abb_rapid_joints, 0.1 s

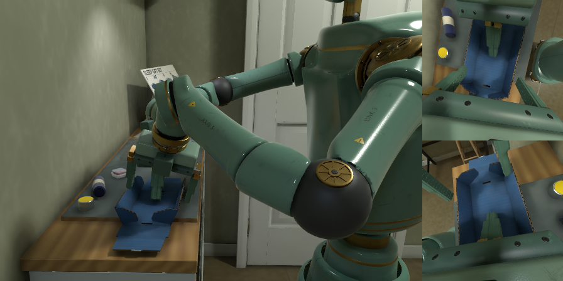R joints 83 10 -85 76 -106 59 -45, 537 115 28, 3 64 -77, 100 -4 1, 0. L joints 63 47 -49 111 103 -101 -10, 519 179 71, 22 -35 -91, -97 3 -24, 109. Torso joints 252. Base. Camera 424 818 349, -1 -96 -26, -100 1 1
T_ROB_R: MoveAbsJ [82.9,10.0,-85.2,75.8,-105.9,59.3,-45.3], vmax, fine, tool0;
T_ROB_R: g_MoveTo 0.0;
T_ROB_L: MoveAbsJ [62.8,46.6,-49.2,111.5,102.8,-101.1,-10.4], vmax, fine, tool0;
T_ROB_L: g_MoveTo 109.0;
Set_torso [252.0];
Set_base [0.0,0.0,0.0];

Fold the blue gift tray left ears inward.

T_ROB_R: MoveAbsJ [82.4,9.4,-85.9,74.5,-106.1,59.5,-45.7], vmax, fine, tool0;
T_ROB_L: MoveAbsJ [61.8,45.5,-49.4,110.0,100.9,-100.0,-11.7], vmax, fine, tool0;
Set_base [0.0,0.2,0.0];
